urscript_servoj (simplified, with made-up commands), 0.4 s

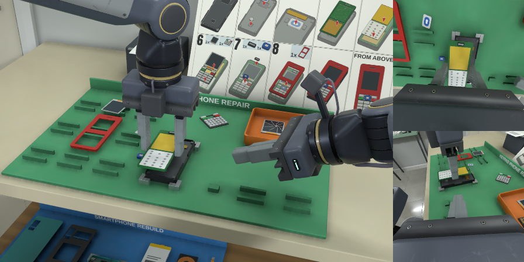R joints 3 53 30 80 25 55 80, 494 107 60, -21 86 -45, 97 24 0, 0. L joints 3 19 9 99 -25 66 41, 449 235 46, 0 0 -100, 41 -91 0, 47. Torso joints 405. Camera -16 -212 468, 66 53 -52, 64 -77 2
right: servoj([0.0461, 0.9229, 0.5209, 1.4021, 0.4382, 0.9528, 1.3987])
right: rq_move(255)
left: servoj([0.0526, 0.3351, 0.1609, 1.7222, -0.4428, 1.1565, 0.7147])
left: rq_move(146)
set_torso([0.405])

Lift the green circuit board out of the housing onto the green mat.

right: rq_move(253)
left: servoj([0.0942, 0.2512, 0.1473, 1.7971, -0.4283, 1.1447, 0.6595])
left: rq_move(160)
